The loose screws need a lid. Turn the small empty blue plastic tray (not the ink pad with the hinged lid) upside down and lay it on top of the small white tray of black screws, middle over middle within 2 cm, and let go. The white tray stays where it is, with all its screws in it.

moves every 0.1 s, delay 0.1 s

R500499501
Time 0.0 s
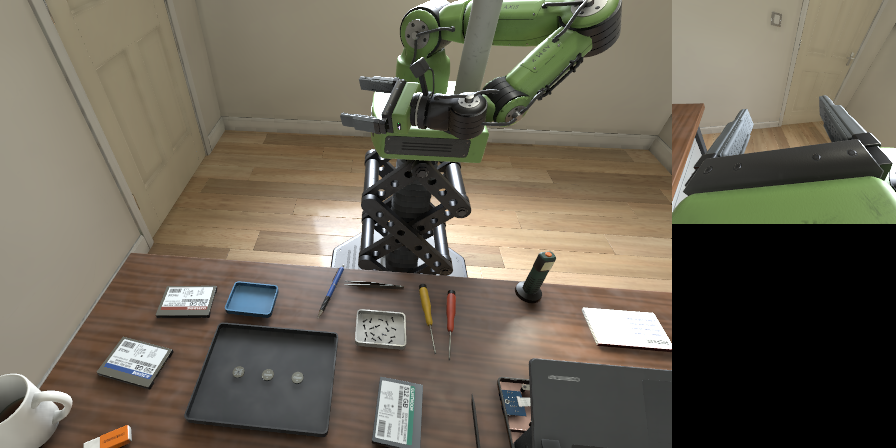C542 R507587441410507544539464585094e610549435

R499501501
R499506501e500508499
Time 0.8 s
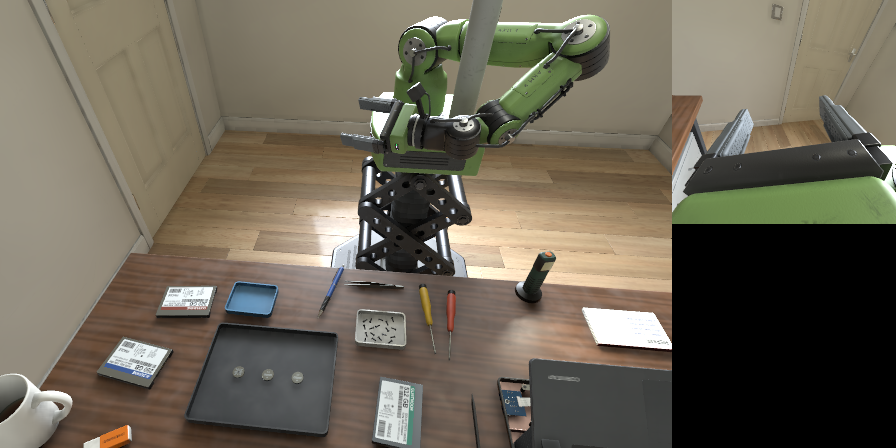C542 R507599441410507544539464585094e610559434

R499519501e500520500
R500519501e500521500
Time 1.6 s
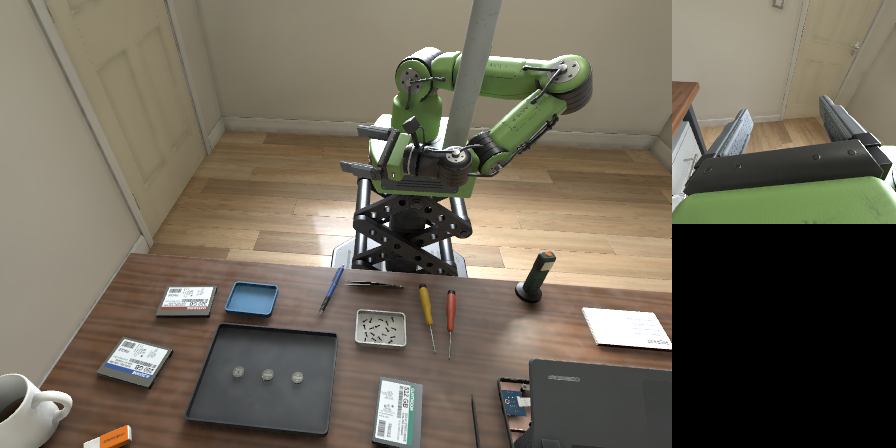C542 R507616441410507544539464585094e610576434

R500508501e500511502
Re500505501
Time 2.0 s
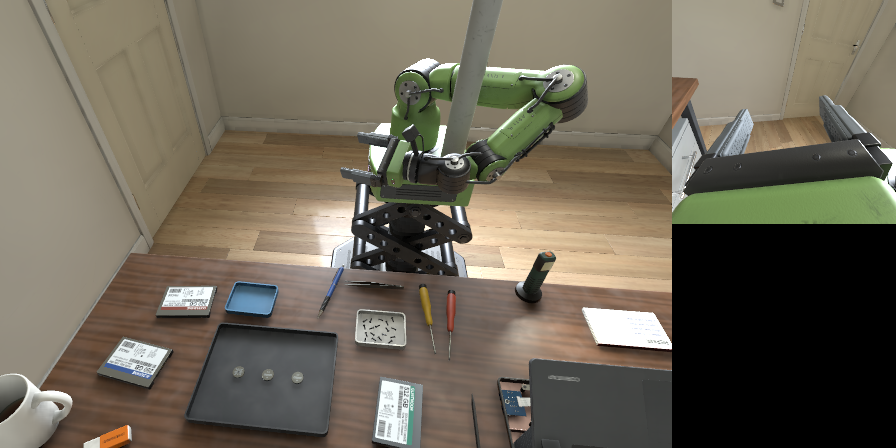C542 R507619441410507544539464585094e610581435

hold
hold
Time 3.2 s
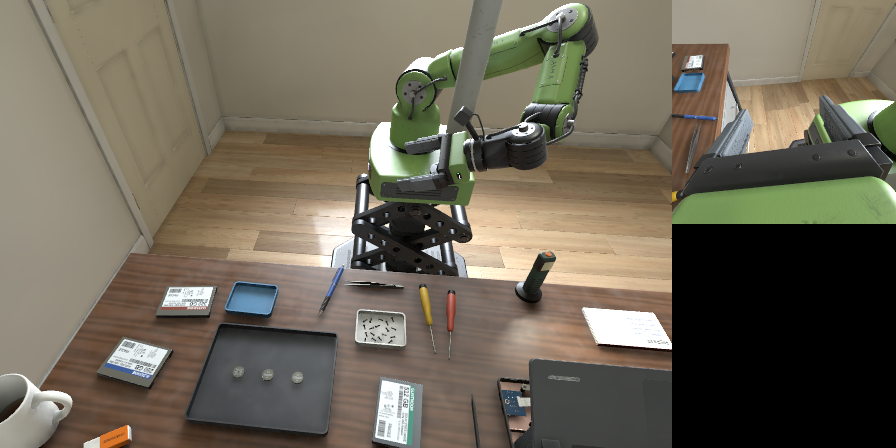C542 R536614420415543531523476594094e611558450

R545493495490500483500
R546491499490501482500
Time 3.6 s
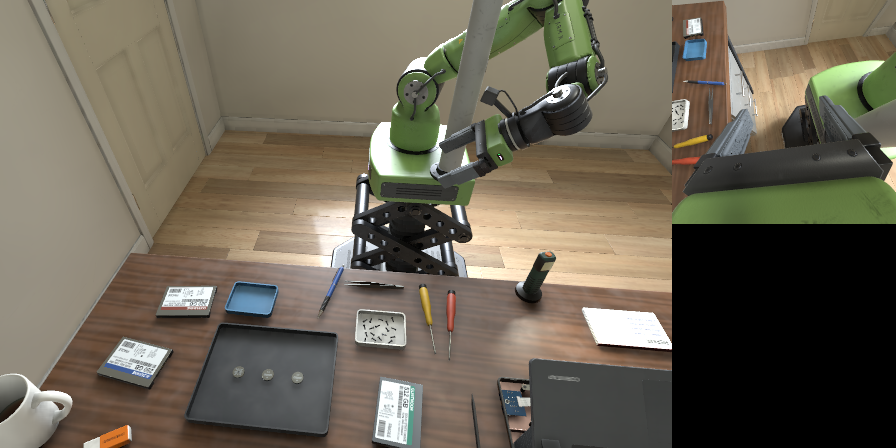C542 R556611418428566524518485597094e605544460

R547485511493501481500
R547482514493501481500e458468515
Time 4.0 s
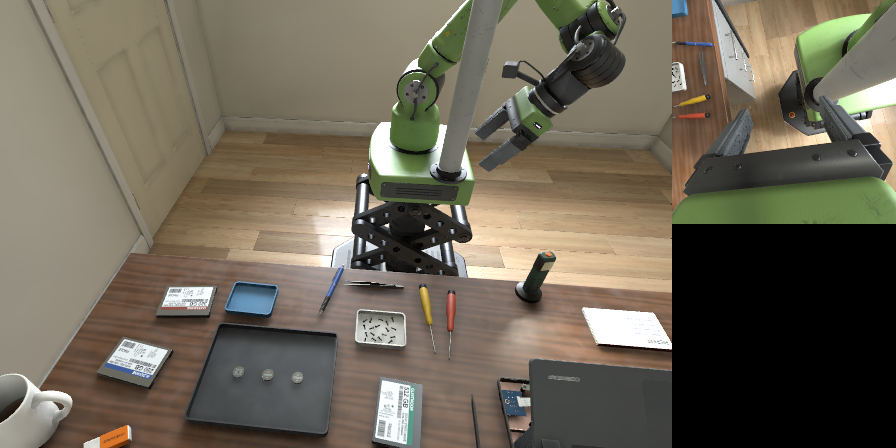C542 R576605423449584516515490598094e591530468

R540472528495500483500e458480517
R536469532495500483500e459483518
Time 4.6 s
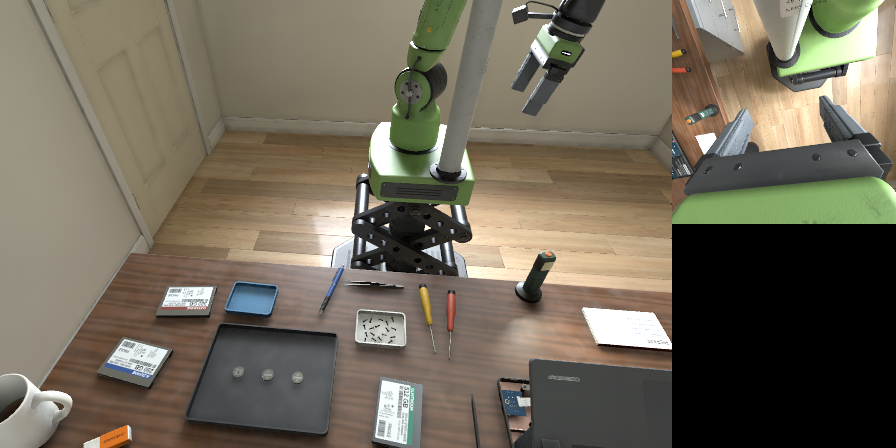C542 R596586443480598505511497599094e565519480

R498464541492500489500e457499543
R489464538490501490500
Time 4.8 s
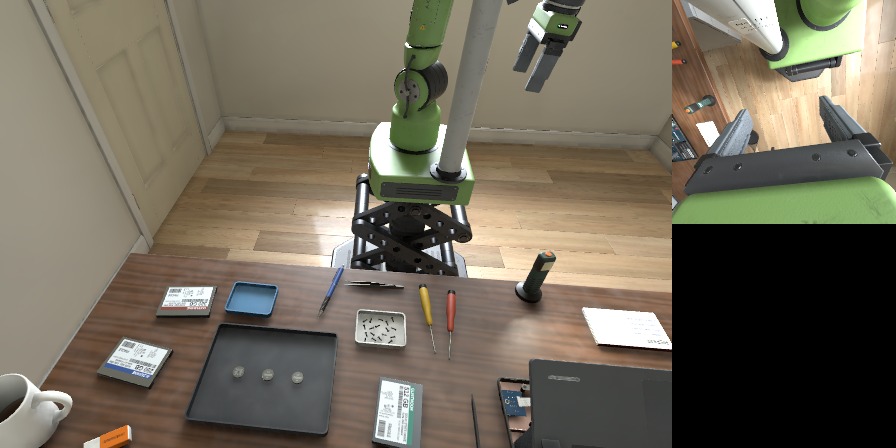C542 R598579451488599500511501599094e556517488

R480466534489502489500
R473467530488504490500
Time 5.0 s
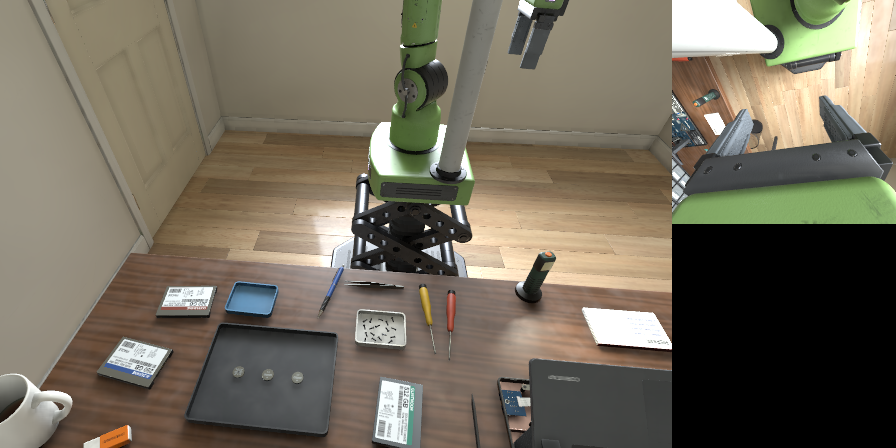C542 R595571459496600492512509599094e547518497

R466470525486506490500
R463474522485507491500
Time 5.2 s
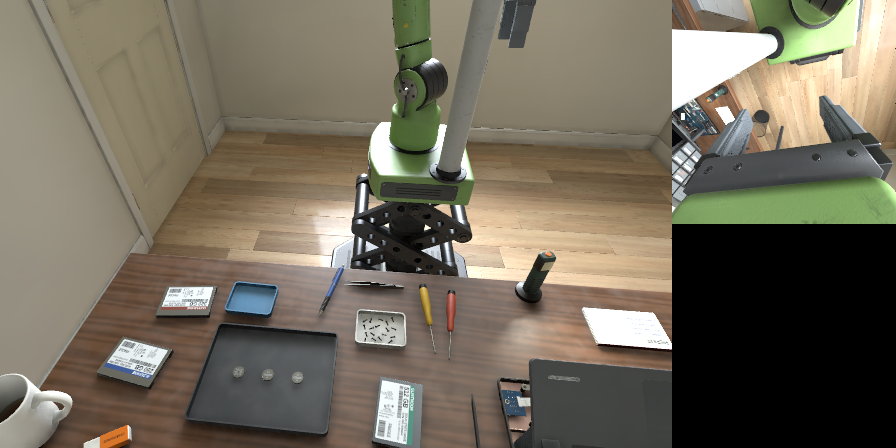C542 R588565464503598483516517597094e537521507

R460479517485508492500
R459483513486509493500
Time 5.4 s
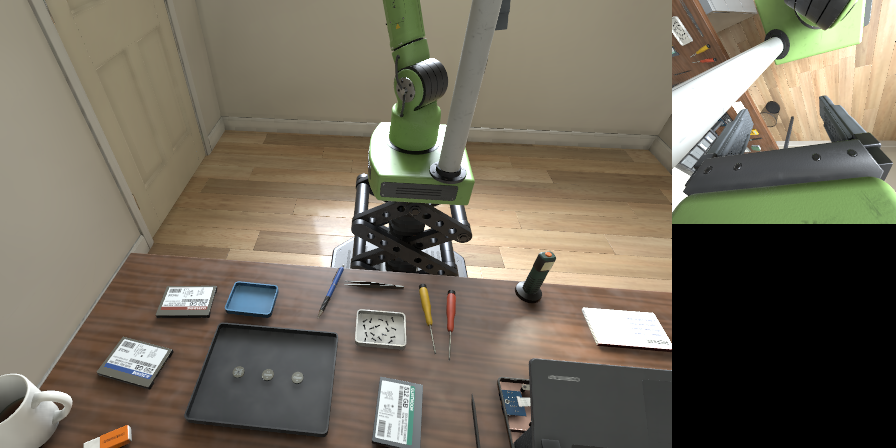C542 R580559469509595471522526594094e530526519

R459487509486511494500
R459490506486512495500
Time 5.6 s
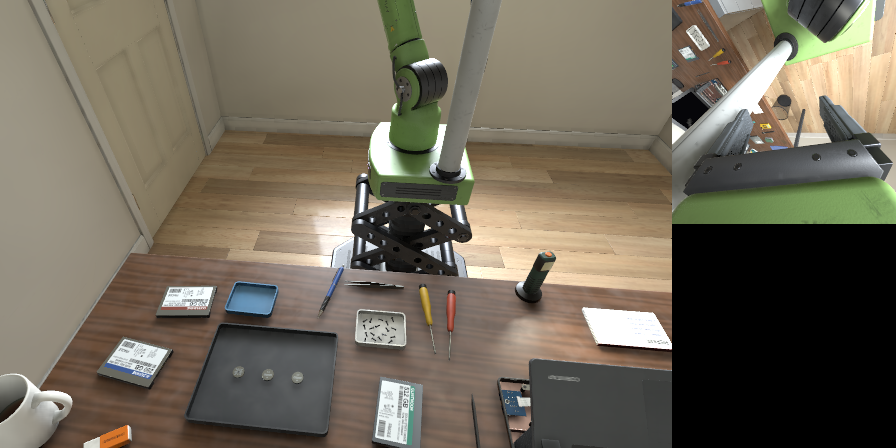C542 R571556471512591461530534589094e528534531

R460495502486513497500
R461499497488515499500
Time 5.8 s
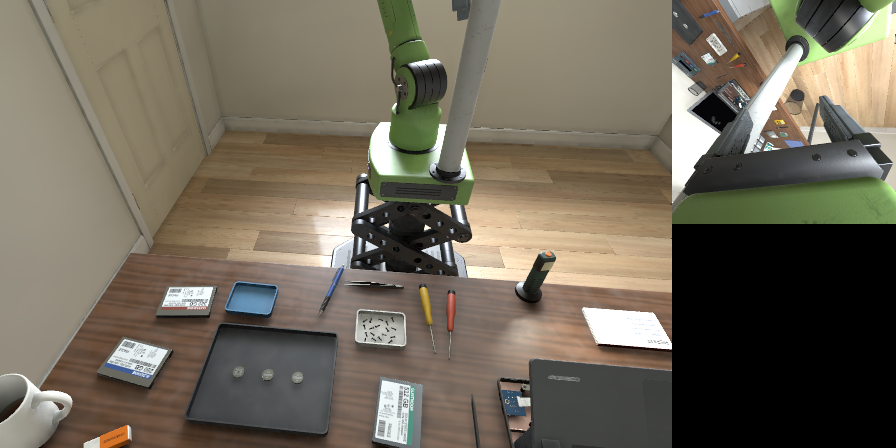C542 R563554472512586451539541582094e530541542

R461504490490517501500
R461508483493518502500
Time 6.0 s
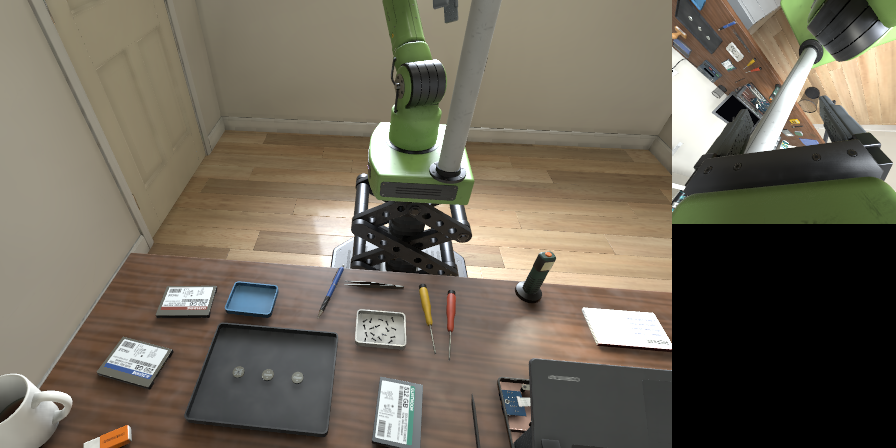C542 R555555471507582443548547574094e537548550

R461513477496519503500e535497501
R461517472499519503500
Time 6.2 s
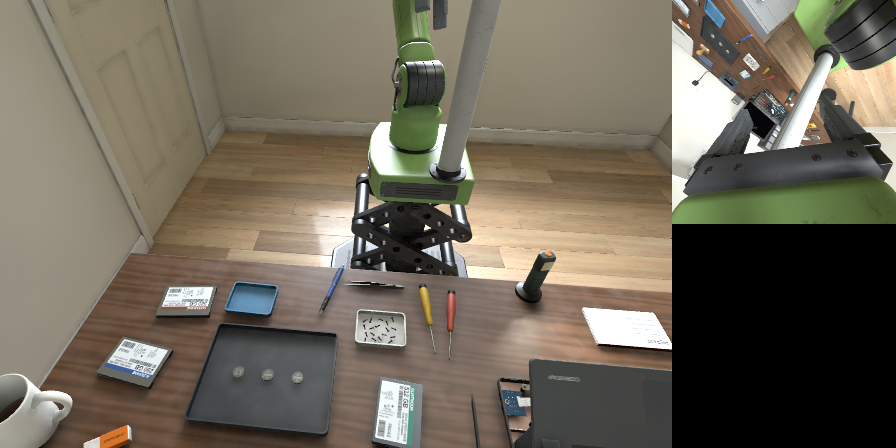C542 R547557467499579439557551565094e546550553

R461522468501519502500
R462525466502519501500
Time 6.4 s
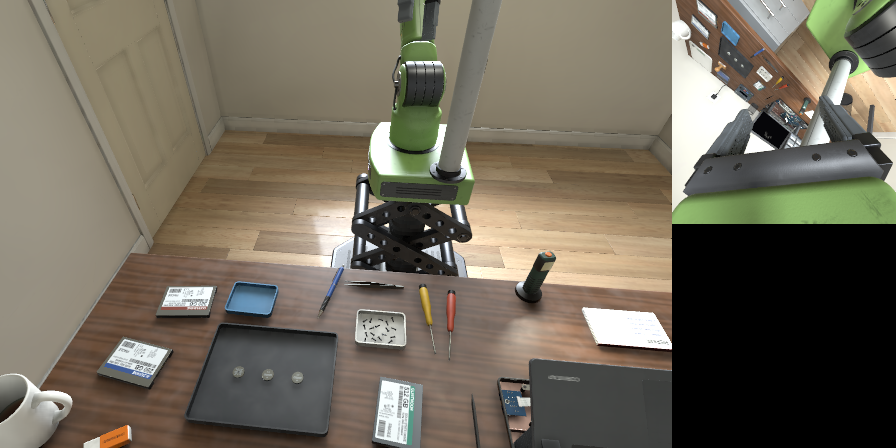C542 R539561461490579440564552557094e551547552

R463527466503518500500
R464529466503517499500
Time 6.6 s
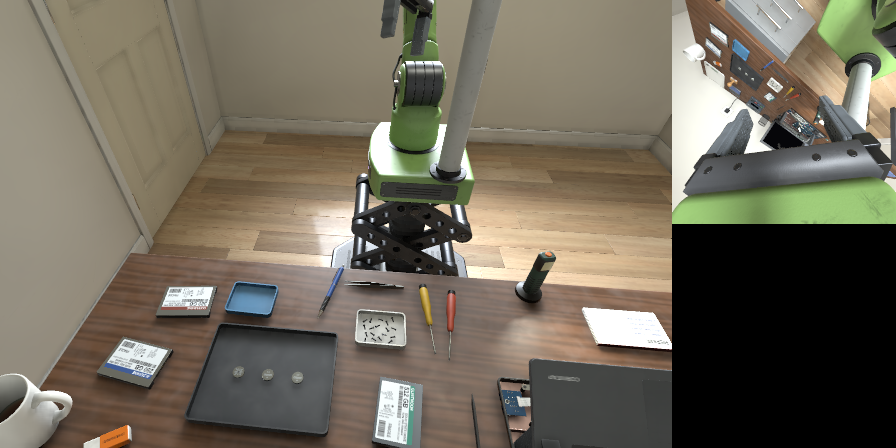C542 R531566454482580443571551549094e553542547

R466531466503515497500
R468532467502514496500e486471459
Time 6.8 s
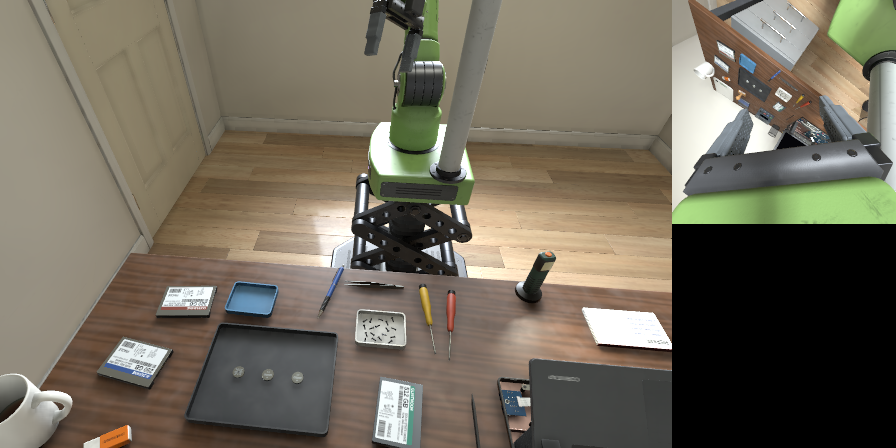C542 R524573446477582447577548542094e553536541

R469532467501513495500
R469532467500512494500
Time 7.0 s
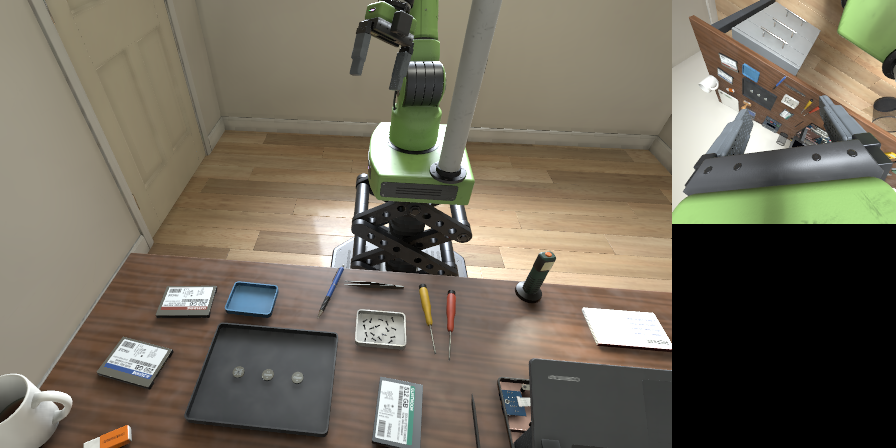C542 R517579439476584451582545535094e550530532

R469531466499511493500
R469530464497510493500
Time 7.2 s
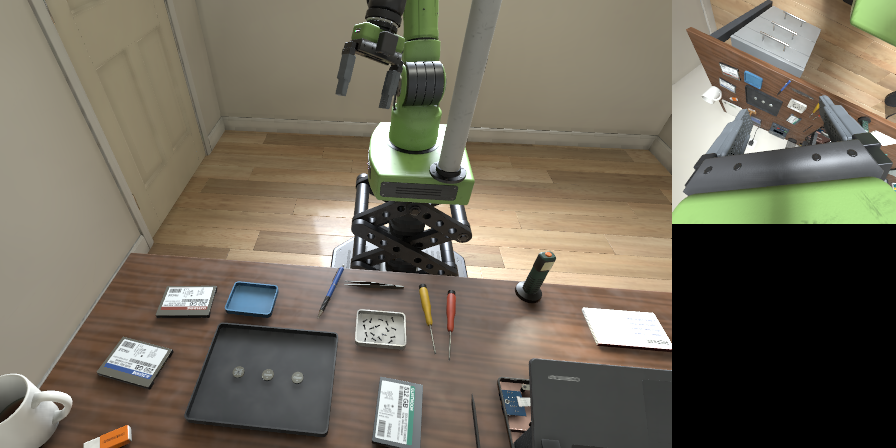C542 R511586432476585453587540529094e547524522

R469529463496508493500
R468528463496507493500
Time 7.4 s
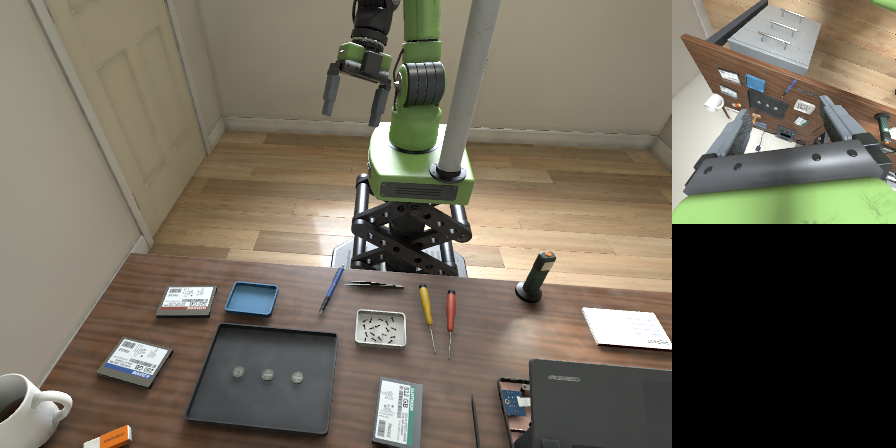C542 R504593424478585453591536522094e545520510

R468525462495506493500
R467524462494506493500
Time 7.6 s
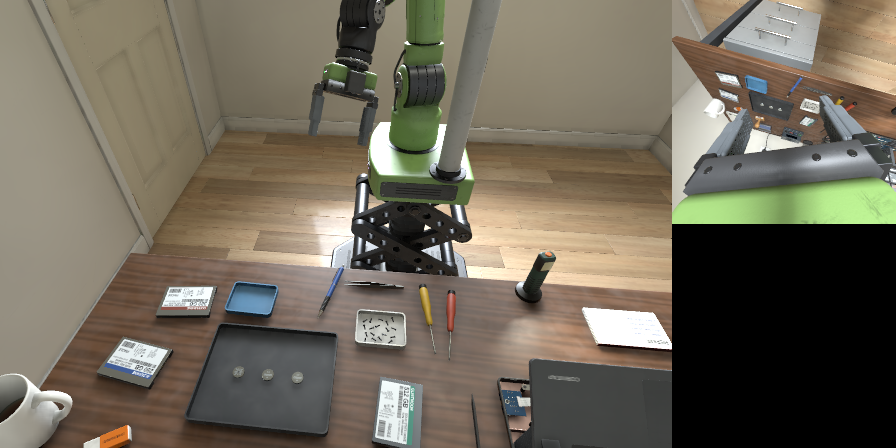C542 R498598416480585452594531517094e545518494

R467524463493505493500
R467526463493504493500
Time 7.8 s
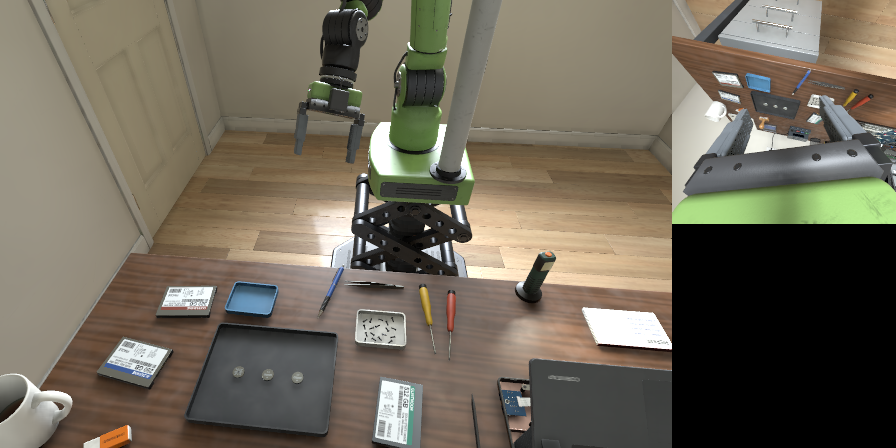C542 R491603408483585450596527512094e546519474

R468527463492504493500
R469528463492504493500
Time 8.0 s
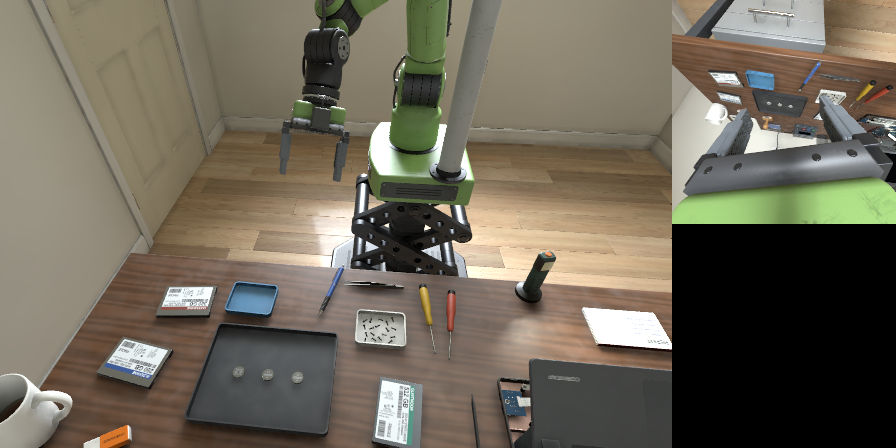C542 R484609400486583446597522508094e540524458

R469528463491505492500
R469529463491505492500
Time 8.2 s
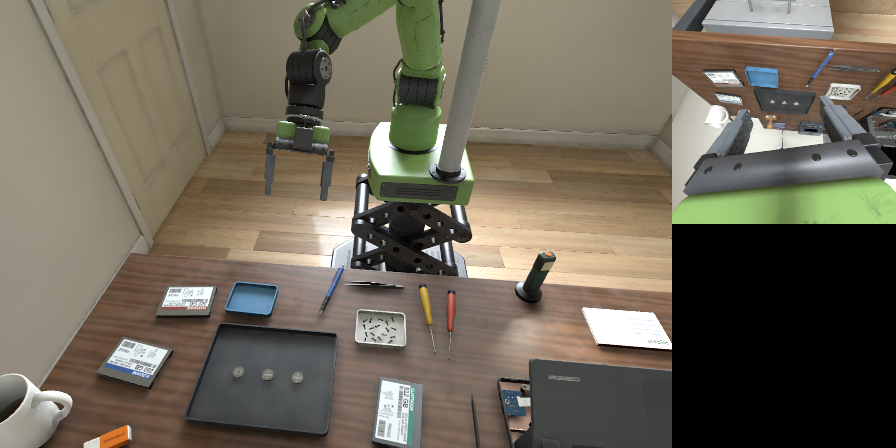C542 R478615392488581442598518505094e532531449

R469530464491505493500
R469531466491506493500e462544479
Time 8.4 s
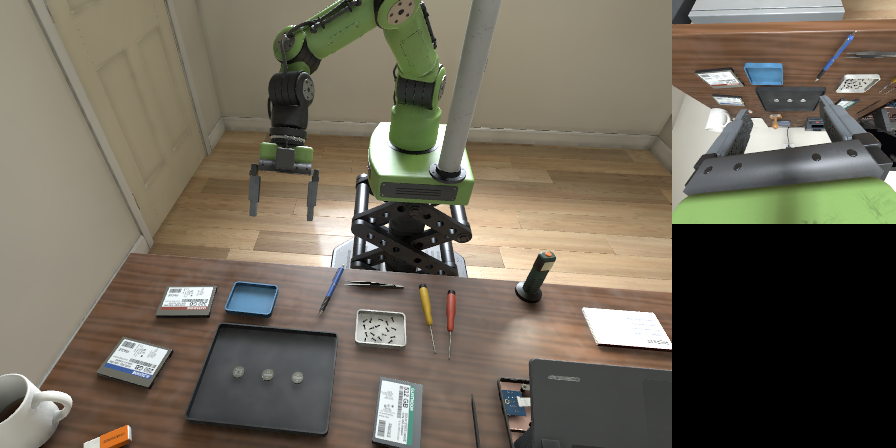C542 R471621384491578438599512500094e523538442

R471531468492507493500
R473530471493507494500
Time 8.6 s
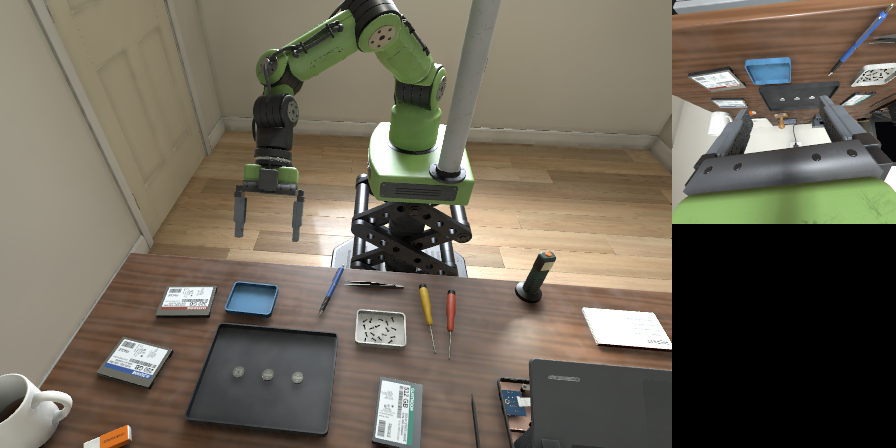C542 R465627377492575434600506495094e515547438

R480522479495505496500
R488514489496504498500
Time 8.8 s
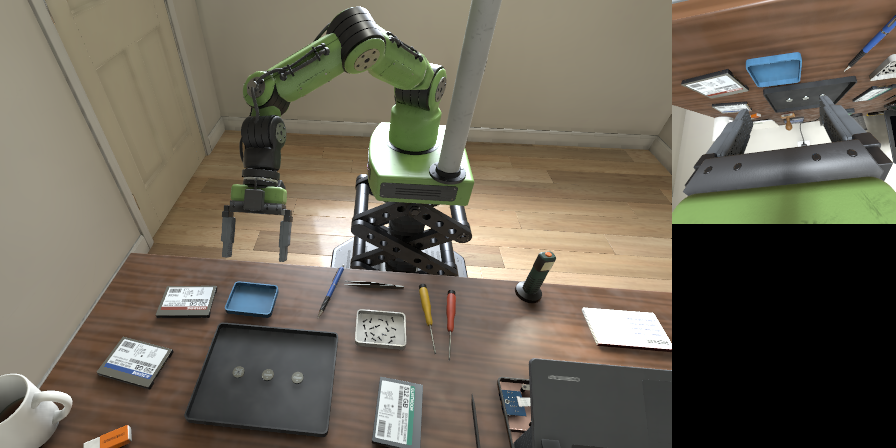C542 R460633371492572432600502491094e509556436

R494507495
R498503498499501499500
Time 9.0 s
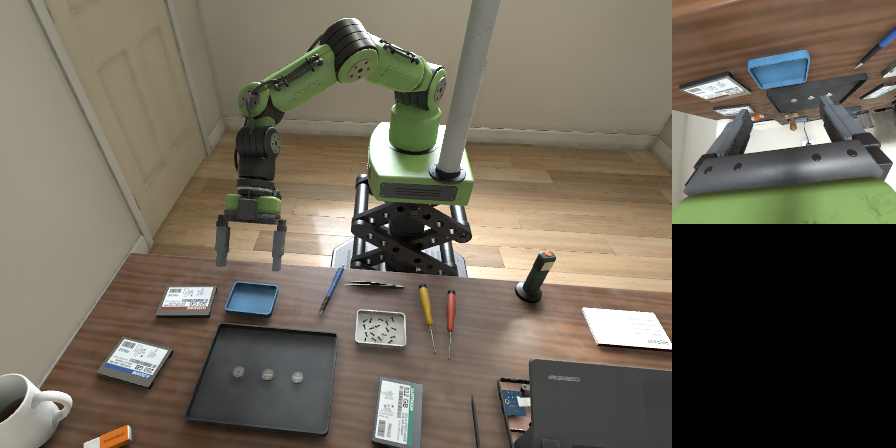C542 R458636369491571430599501489094e506560435

R499501499
hold
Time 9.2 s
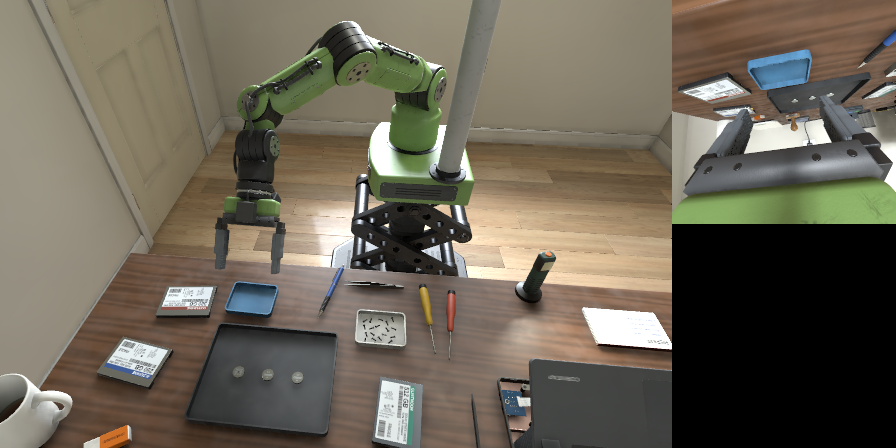C542 R457636368492571430599500488094e505561435

hold
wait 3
R502498502
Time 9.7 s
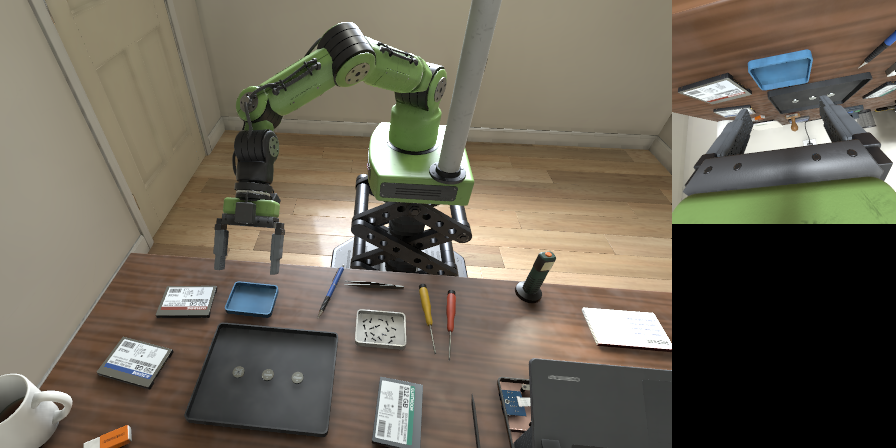C542 R457636368492571430599500488094e504562435

hold
hold
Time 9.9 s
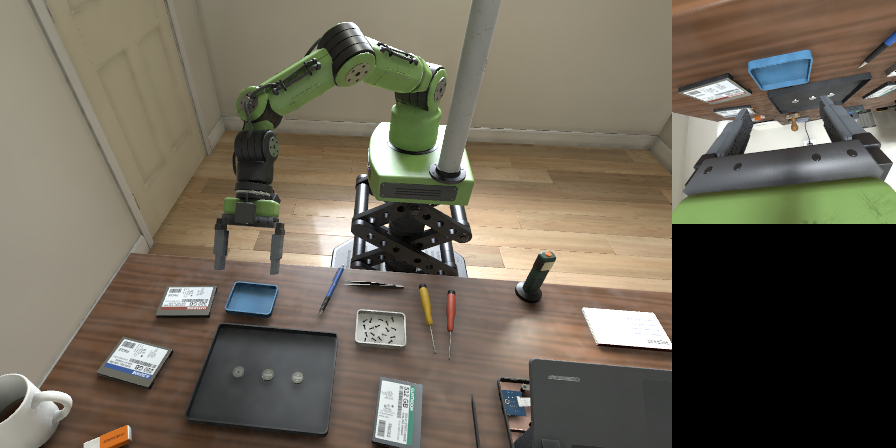C542 R457637368492571430599500488094e504562435

R501498501
hold
R501499501
R501504500
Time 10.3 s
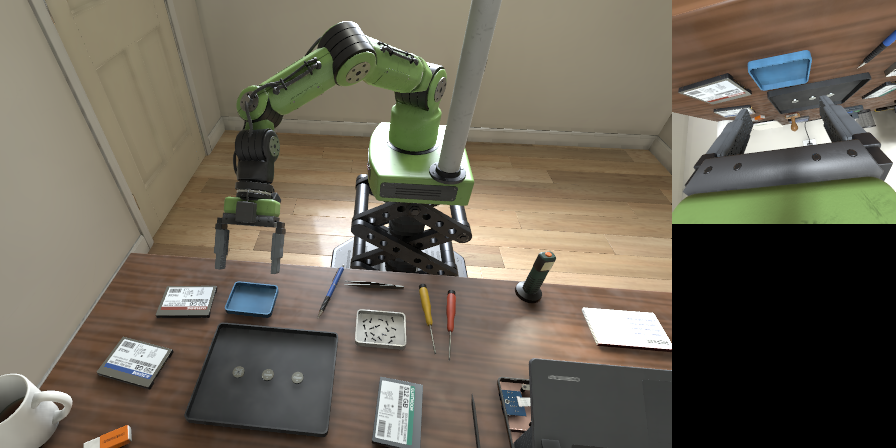C542 R457636368492571430599500488094e505561435

R502510498500501500500
R502519496
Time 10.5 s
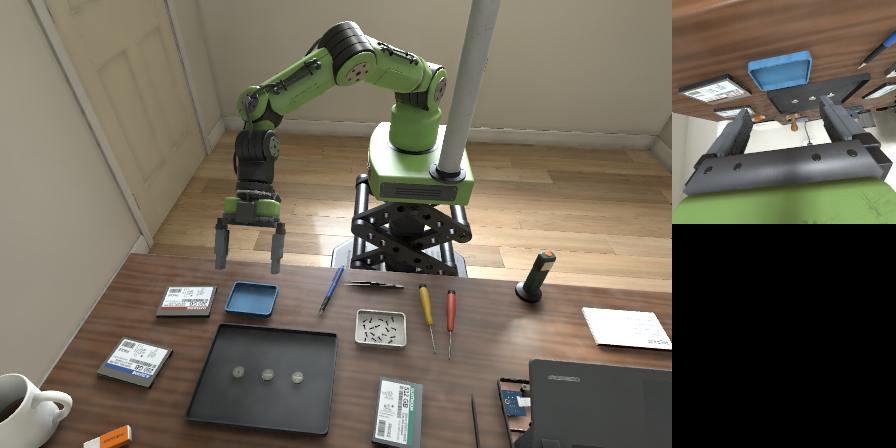C542 R457637368492571430599500488094e504562435

R503526494
R502526496
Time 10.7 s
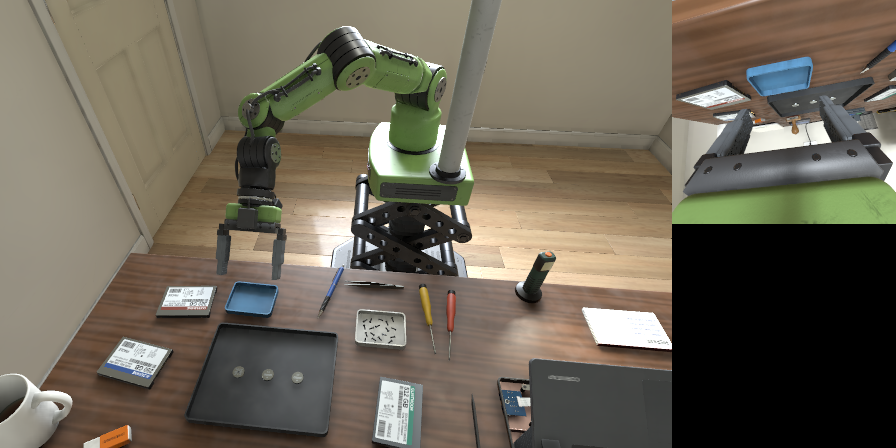C542 R458641367491571430599500487094e504564434

R501521498
R501514501500501501500
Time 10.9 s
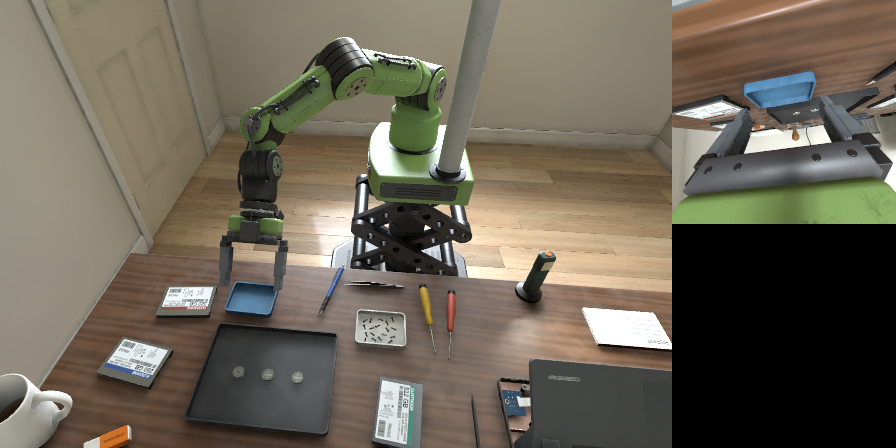C542 R458647366492571430599499488094e503568432

R501507501
hold
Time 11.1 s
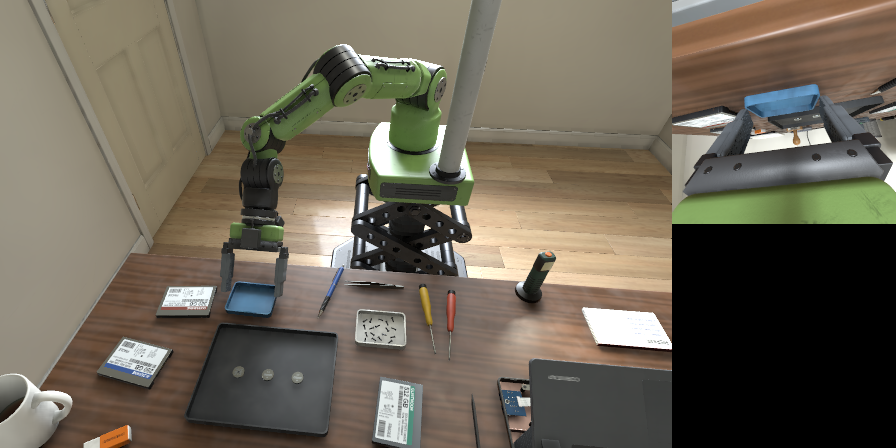C542 R458651366491571430599500487094e503570431

R501499500
R501499501499500500487
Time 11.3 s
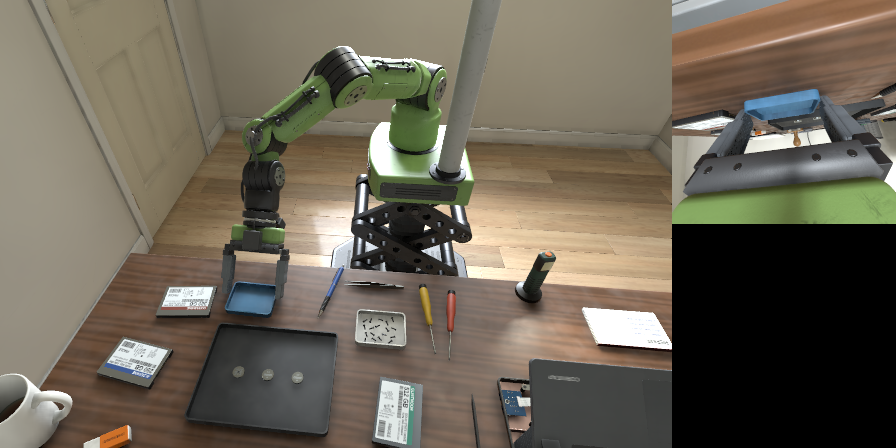C542 R458652366490571430599500487094e503571431

R501499501
R501498501500500500500
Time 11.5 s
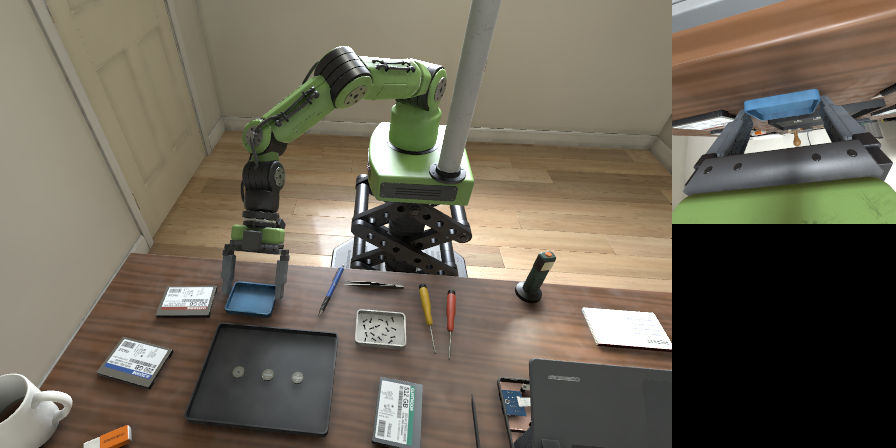C542 R458652366491571430599500487094e503571431

hold
R501497500
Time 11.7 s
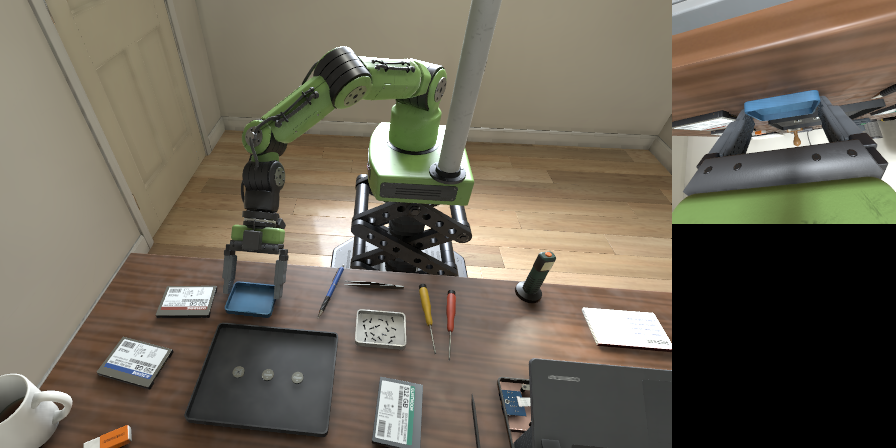C542 R458652366491571430599500487089e503571431

R501490501
R502483501500500498500
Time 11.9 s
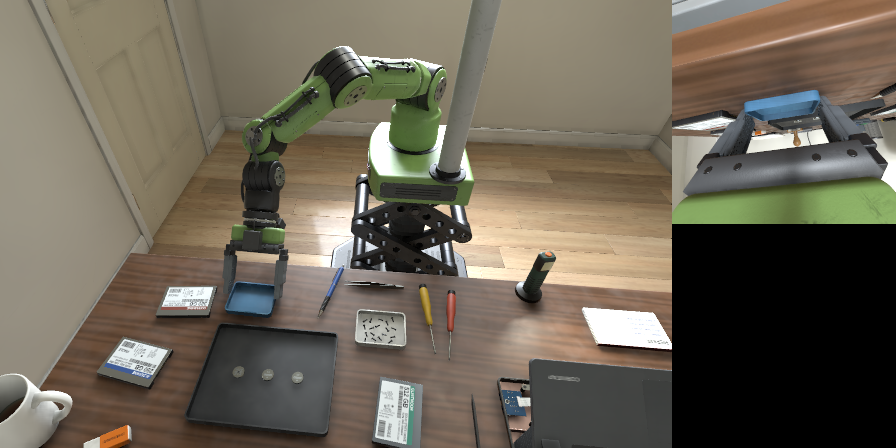C542 R458652366491571430599500487089e503571431

R507480503501498494500
R512482505503497489500
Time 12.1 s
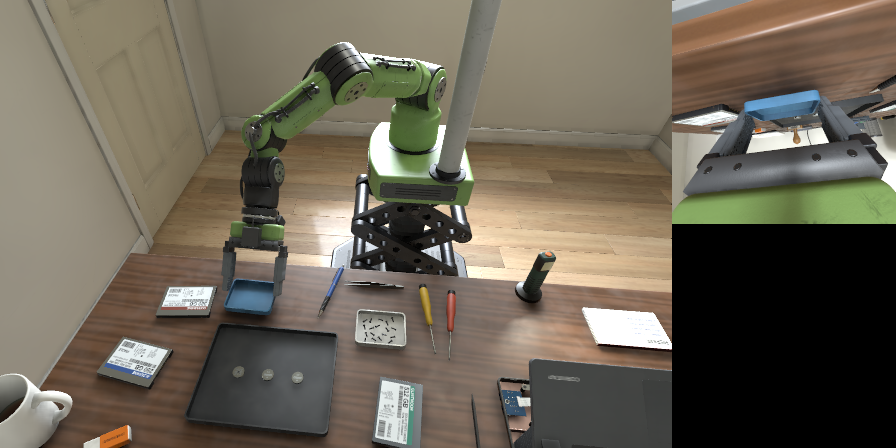C542 R458648366491571430599499487089e503569432

R515486506504497486500
R518489507505496484500
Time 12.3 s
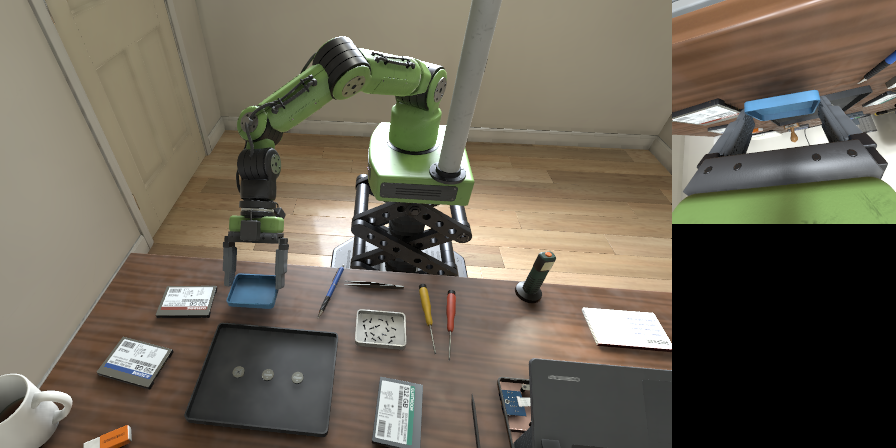C542 R460645367498573431599492489089e501567434

R520491508505496483500
R519491508506496482500
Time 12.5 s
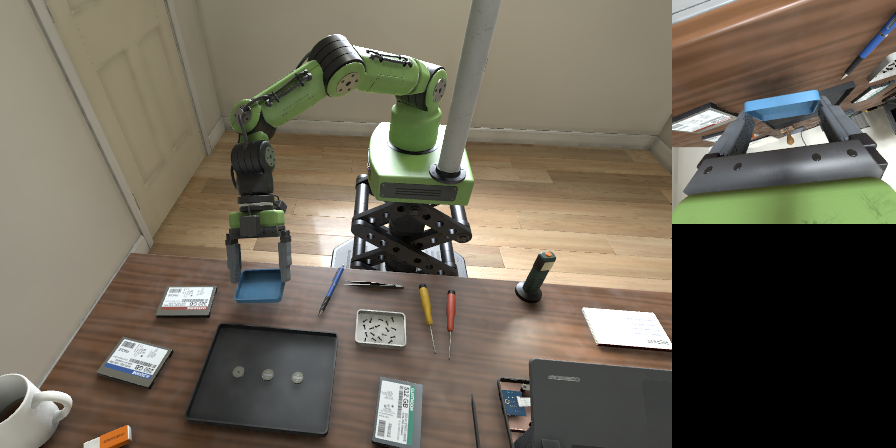C542 R464643368508575434598481490089e499567437

R519492508507496482500
R519492509507496483500
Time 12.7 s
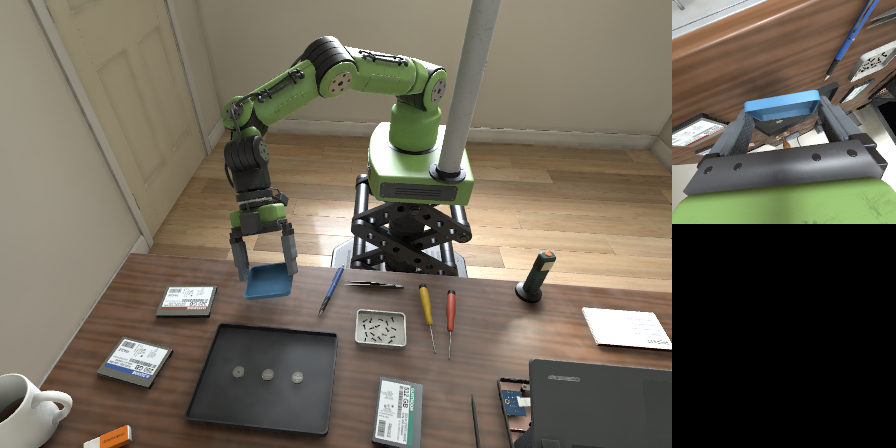C542 R468641369519576438595469492089e495570440

R520491508507496484500
R519490508507496484500
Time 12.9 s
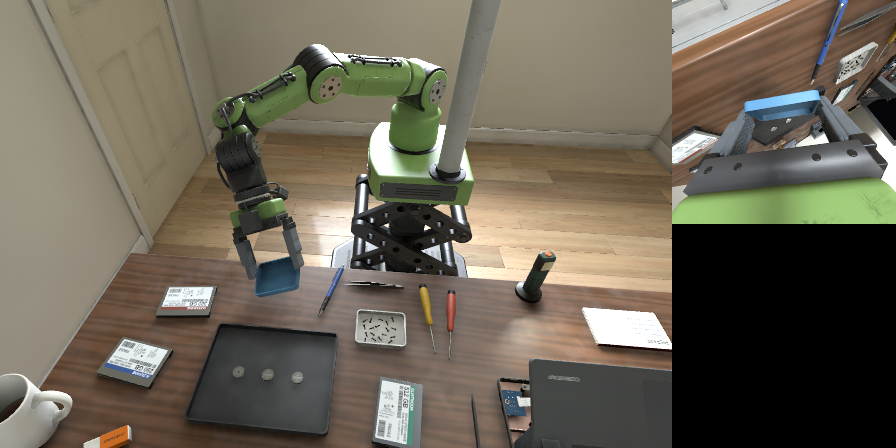C542 R471640371531576443590458492089e490574443

R517490509508496484500
R515490510508497485500
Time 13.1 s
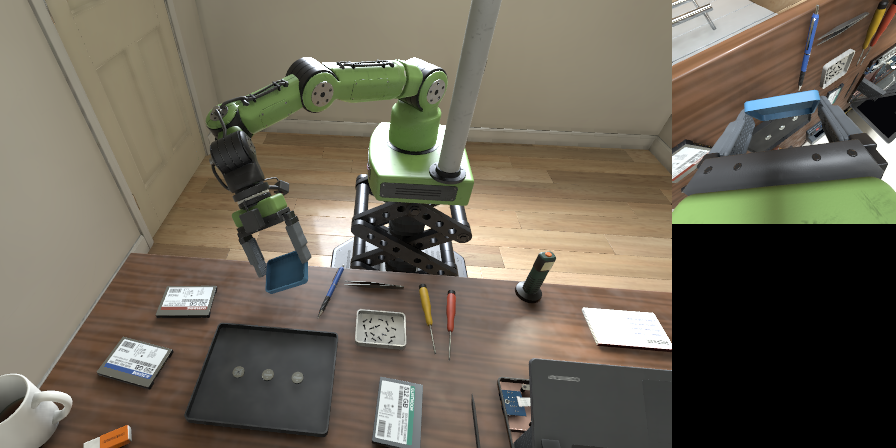C542 R475638372541575448585448492089e486582446

R515491508507497488500
R513493506507500489500
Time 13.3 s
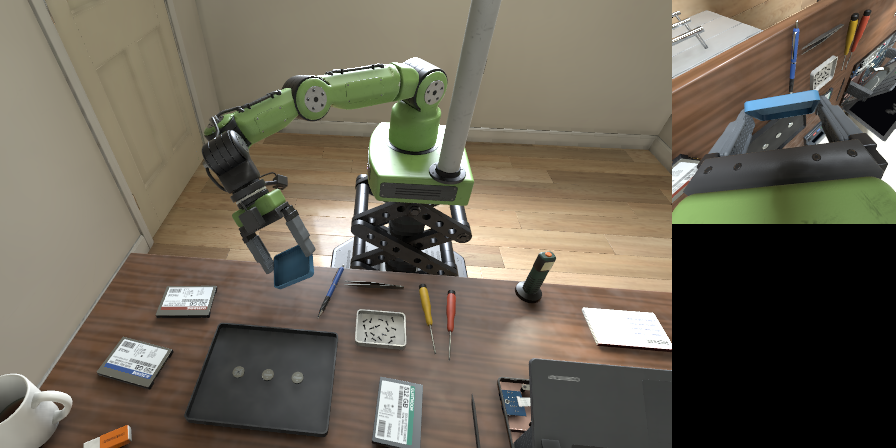C542 R478636374550573453579440490089e483588448

R508496503515513486500
R504498502524528481500
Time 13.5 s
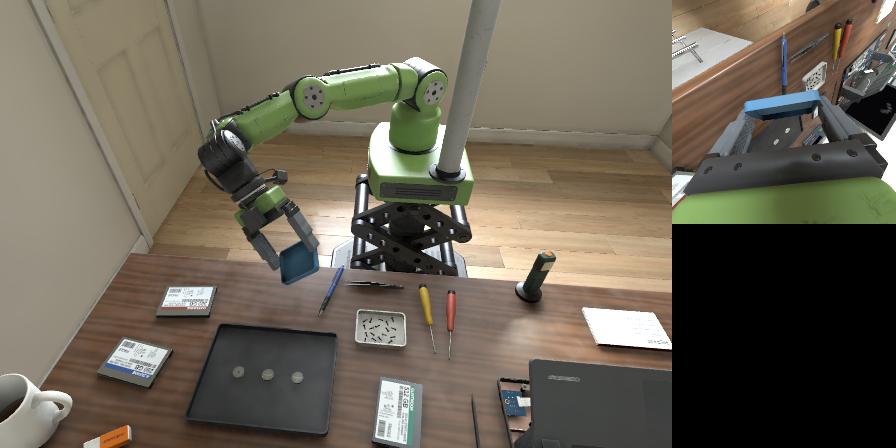C542 R480635375556571457574434488089e483589448

R502498501529536479500
R501498501530538479500
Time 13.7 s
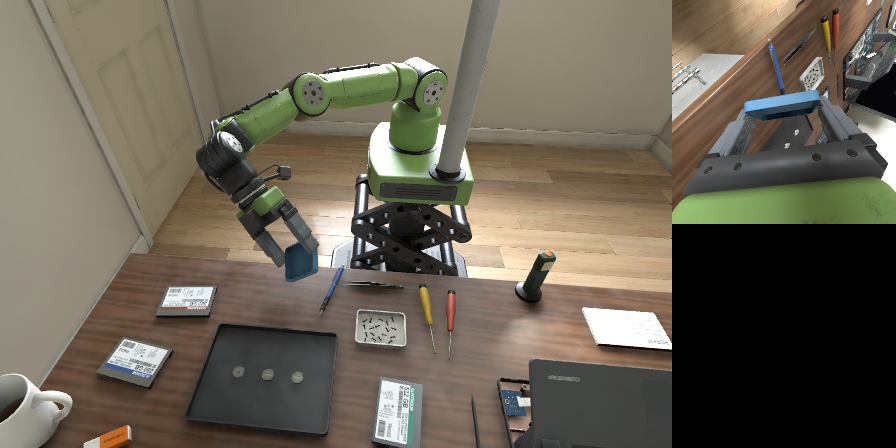C542 R481635376558571459560429463089e483587449

R501498500529537479500
R501499501529537479500
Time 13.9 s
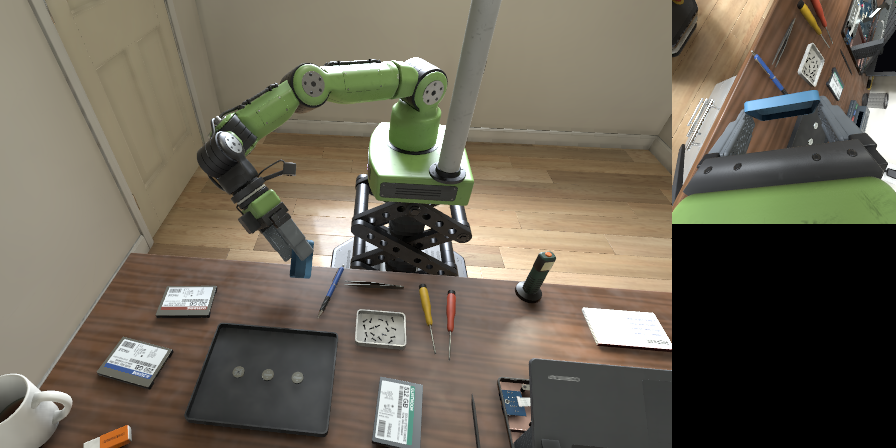C542 R481635376557571459535433434089e483583450

R501499501530537478500
R501498501530537478500
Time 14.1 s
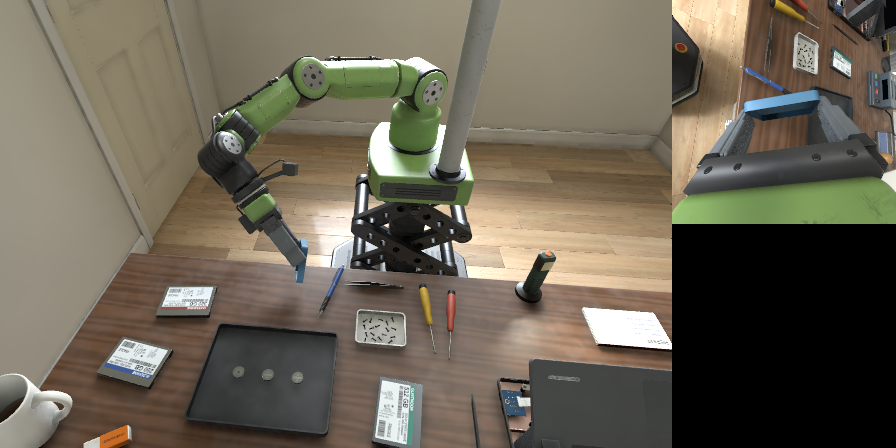C542 R481635375557571458505446416089e483580451

R501498501530537479500
R501498501528535481500
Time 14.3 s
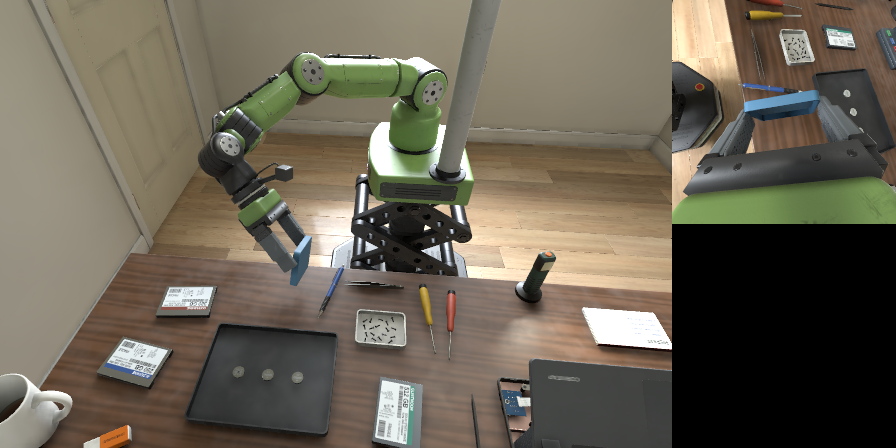C542 R481635376558570459474468409089e483579452

R501499501517522487500
R501499501506508495500
